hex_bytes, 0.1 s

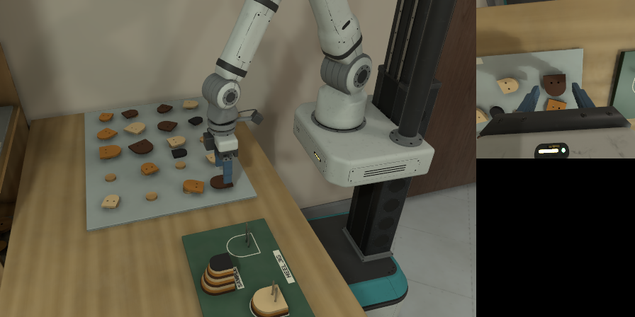R -39 652 864, 0 100 -1, 30 -1 -95, 65. Base. Camera 709, 0 58 81, 100 0 0

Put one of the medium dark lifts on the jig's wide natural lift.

8107F78757FD7FD81B67A800800800
